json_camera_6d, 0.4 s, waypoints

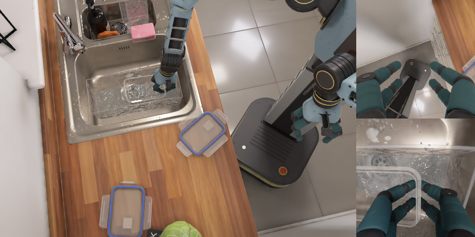R -65 -128 1271, -19 36 92, 96 -13 25, 0, tips 18 -5 130, 19 7 130, -19 7 131, -19 -5 130. L 358 37 841, 11 61 79, -98 -8 19, 49, tips 19 32 130, 19 -33 131, -19 -33 131, -19 33 131. Camera 1972, 0 -32 -95
{"right": {"position": [-0.065, -0.128, 1.271], "rotation": [-0.213, -0.925, 0.315, 0.958, -0.135, 0.252], "gripper": 0.000, "thumb": [0.018, -0.005, 0.130], "index": [0.019, 0.007, 0.130], "middle": [-0.019, 0.007, 0.131], "ring": [-0.019, -0.005, 0.130]}, "left": {"position": [0.358, 0.037, 0.841], "rotation": [-0.175, 0.790, -0.588, -0.979, -0.076, 0.190], "gripper": 0.049, "thumb": [0.019, 0.032, 0.130], "index": [0.019, -0.033, 0.131], "middle": [-0.019, -0.033, 0.131], "ring": [-0.019, 0.033, 0.131]}}

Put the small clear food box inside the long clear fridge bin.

{"right": {"position": [-0.065, -0.118, 1.299], "rotation": [-0.214, -0.926, 0.312, 0.957, -0.134, 0.257], "gripper": 0.000, "thumb": [0.018, 0.015, 0.119], "index": [0.019, -0.028, 0.101], "middle": [-0.019, -0.028, 0.105], "ring": [-0.019, 0.028, 0.106]}, "left": {"position": [0.358, 0.037, 0.841], "rotation": [-0.175, 0.790, -0.588, -0.979, -0.075, 0.191], "gripper": 0.050, "thumb": [0.019, 0.033, 0.130], "index": [0.019, -0.033, 0.131], "middle": [-0.019, -0.032, 0.131], "ring": [-0.019, 0.034, 0.131]}}
